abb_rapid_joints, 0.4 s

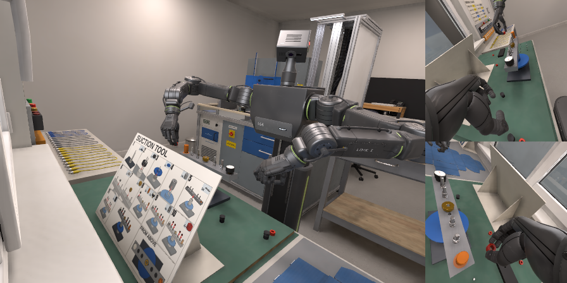R joints 107 63 -111 108 100 -52 10, 495 -222 1009, -21 5 -98, 81 57 -15, 13, tips 14 25 105, 20 51 106, 6 51 105, -8 35 52, -18 33 47. L joints 67 71 -72 113 107 -57 -17, 441 211 982, -21 -15 -96, -57 82 0, 17, tips 14 -19 90, 14 -60 92, 5 -37 62, -8 -34 55, -18 -33 50. Torso joints 737. Base. Camera 998 533 1273, -66 -70 -27, -74 67 8
T_ROB_R: MoveAbsJ [106.8,63.4,-111.3,108.3,99.6,-52.2,10.0], vmax, fine, tool0;
T_ROB_R: g_MoveTo 12.9;
T_ROB_R: Set_thumb [13.8,25.3,104.8];
T_ROB_R: Set_index [19.9,50.7,105.9];
T_ROB_R: Set_middle [5.6,50.7,105.1];
T_ROB_R: Set_ring [-7.9,34.7,51.7];
T_ROB_R: Set_little [-17.8,33.3,46.9];
T_ROB_L: MoveAbsJ [67.1,71.0,-71.8,112.8,106.7,-57.2,-16.8], vmax, fine, tool0;
T_ROB_L: g_MoveTo 16.8;
T_ROB_L: Set_thumb [14.1,-19.0,90.5];
T_ROB_L: Set_index [13.9,-60.1,91.6];
T_ROB_L: Set_middle [5.4,-36.6,61.9];
T_ROB_L: Set_ring [-8.3,-33.7,55.1];
T_ROB_L: Set_little [-17.6,-33.0,50.1];
Set_torso [737.1];
Set_base [0.0,0.0,0.0];

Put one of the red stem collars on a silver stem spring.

T_ROB_R: MoveAbsJ [106.9,67.9,-110.0,122.0,98.0,-45.6,6.8], vmax, fine, tool0;
T_ROB_R: g_MoveTo 0.0;
T_ROB_R: Set_thumb [14.6,28.4,104.2];
T_ROB_R: Set_index [19.6,48.4,104.8];
T_ROB_R: Set_middle [5.1,50.3,104.5];
T_ROB_R: Set_ring [-7.9,34.8,51.6];
T_ROB_R: Set_little [-17.5,33.3,47.3];
T_ROB_L: MoveAbsJ [67.0,70.9,-71.9,112.6,106.6,-57.1,-16.9], vmax, fine, tool0;
T_ROB_L: g_MoveTo 17.3;
T_ROB_L: Set_thumb [13.3,-18.5,90.5];
T_ROB_L: Set_middle [5.4,-36.7,61.5];
T_ROB_L: Set_ring [-8.4,-33.8,55.0];
T_ROB_L: Set_little [-17.8,-33.0,49.7];
Set_torso [738.3];
Set_base [0.0,0.1,0.0];
